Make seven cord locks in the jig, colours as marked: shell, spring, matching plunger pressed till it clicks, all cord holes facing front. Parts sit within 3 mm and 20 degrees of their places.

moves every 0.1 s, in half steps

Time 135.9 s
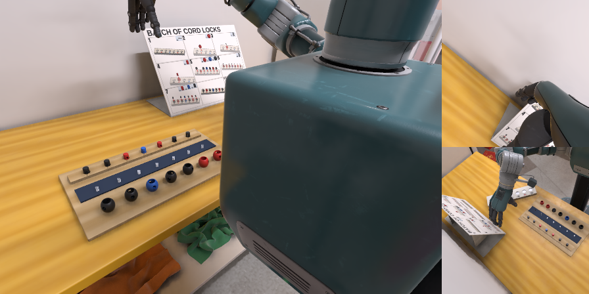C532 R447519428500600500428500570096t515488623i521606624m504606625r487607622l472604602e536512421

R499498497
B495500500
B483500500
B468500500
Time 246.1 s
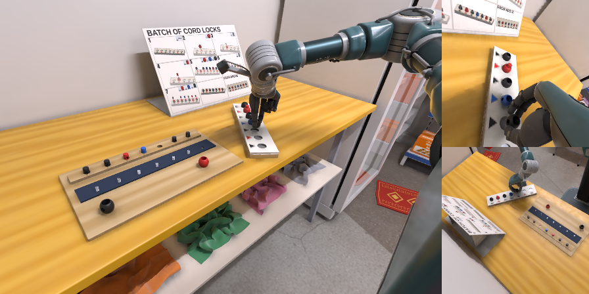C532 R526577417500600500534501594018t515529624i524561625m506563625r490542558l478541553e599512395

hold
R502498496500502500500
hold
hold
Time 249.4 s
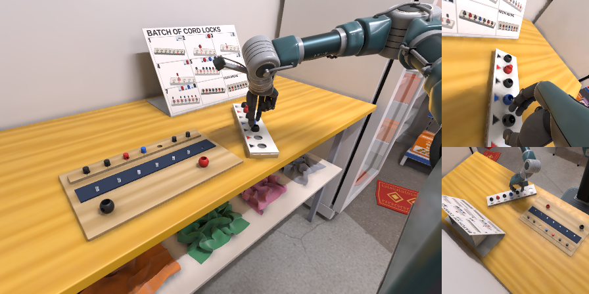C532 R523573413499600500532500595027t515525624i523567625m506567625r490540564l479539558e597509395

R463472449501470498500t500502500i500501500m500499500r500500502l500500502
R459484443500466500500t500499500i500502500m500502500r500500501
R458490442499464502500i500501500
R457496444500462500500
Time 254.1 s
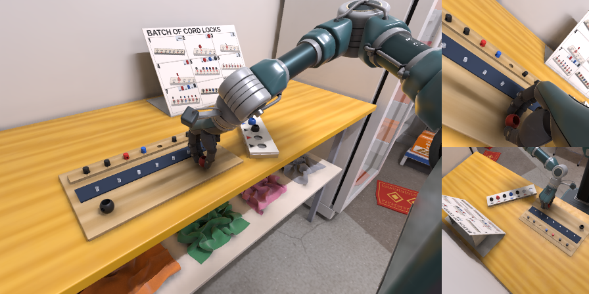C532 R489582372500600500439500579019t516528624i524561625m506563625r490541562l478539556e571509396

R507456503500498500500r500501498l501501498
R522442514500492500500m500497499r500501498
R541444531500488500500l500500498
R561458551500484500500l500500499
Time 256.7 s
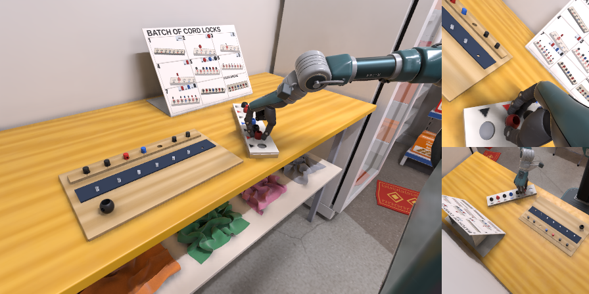C532 R527581404500600500420500560019t515528624i523560625m506563625r490543558l478541552e629523384

Rt500499500i500501500m500501500
Rt500498500i500502500m500502500
Rt500498500i500503500m500503500
Rt500497500i500504500m500503500
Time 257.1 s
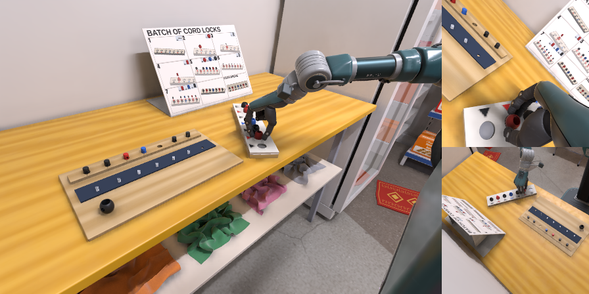C532 R527581404500600500420500559022t515526624i523561625m506565625r490543558l478541552e629523384

Rt500496500i500505500m500503500
Rt500496500i500505500
Rt500496500i500504500
hold
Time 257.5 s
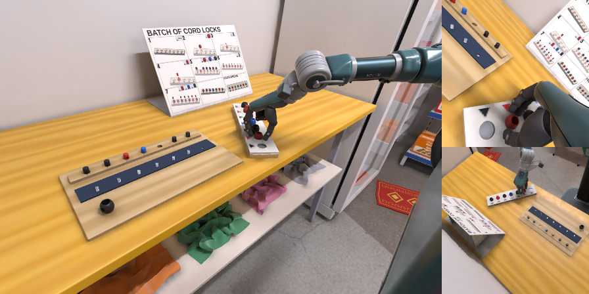C532 R527581405500600500420500559030t515522624i523566625m506568625r490543558l478541552e629523384

hold
hold
R502490496t500501500i500503500m500501500r500498508l501498507
R502476496t500503500i500501500m500499500
R491462490t500508499i500498499m500497499r500499504l501499504
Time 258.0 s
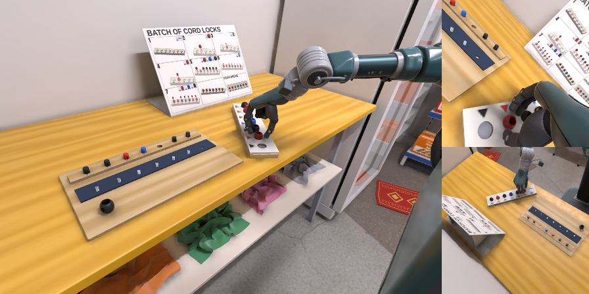C532 R527578404500600500420500560030t515523624i523569625m506568625r490541565l479539558e630523384

R477452477500498500500m500497499r500500497l500501498
R457456457500490500500t500500501i500501500m500501500r500500501l500500501e469470517
R440470439500482500500m500503501
R426484430500478500500t500497501r500500502
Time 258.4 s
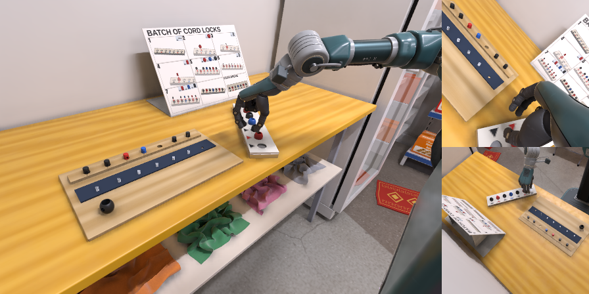C532 R517570394500600500415500552028t515525625i523568625m506568625r490540565l479539559e622517388

R420492428500476500500r500500502
R419498430500476500500
R423504431500476500500e414470521
R422504433500474500500e412472516
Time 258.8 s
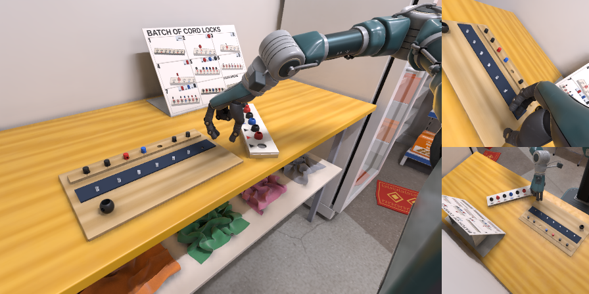C532 R499570380501600500406501535029t515525624i523569625m506568625r490540566l479539560e603510394

R419498432499474502500e406478511
R418498429499474502500e405482507
R419498430501476503500e406484500
R423500431502476501500
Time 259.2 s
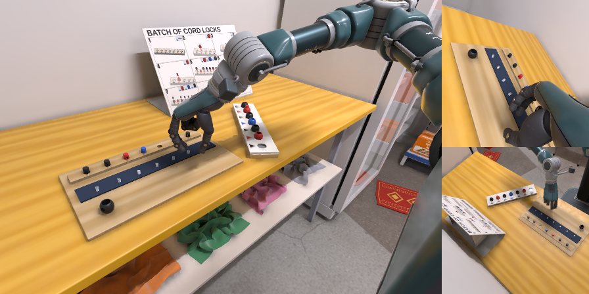C532 R481570365500600500401500517029t515525624i523569625m506569625r490540566l479539560e582505395

R425498432500474500500
R422498433499474502500
R419498432499476502500
R418502429499476502500e406500474
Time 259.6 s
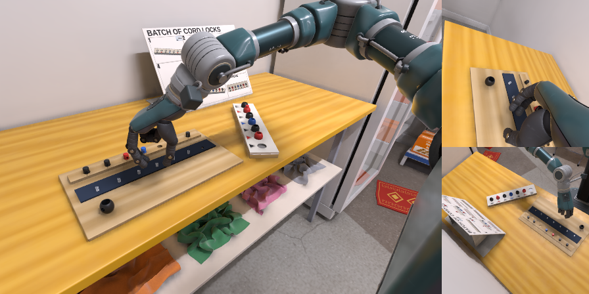C532 R464570350500600500400500497029t515525624i523569625m506569625r490540566l479539560e561504392

R419506430499474502500
R426512435502478501500
R435522443500484500500
R453528458499490502500
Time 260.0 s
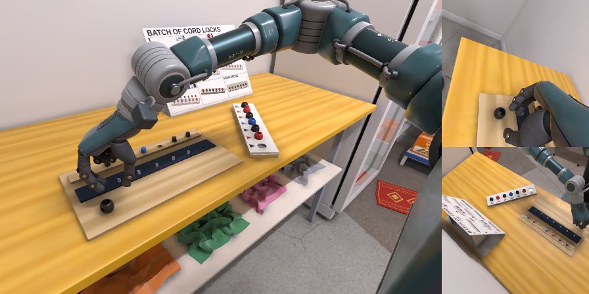C532 R448574337501600500402501482029t515525624i523569625m506569625r490540566l479539560e542506385

R475532476
R491524490501498503500
R500512496
R501502498500500500500
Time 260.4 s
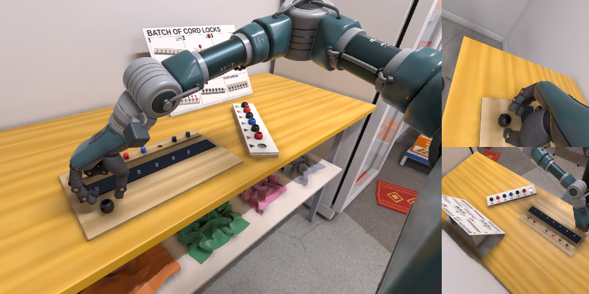C532 R446578335500600500402500481029t515525624i523569625m506569625r490540566l479539560e538510384

hold
hold
R500506491t500496500i500503501m500504500
R499512487
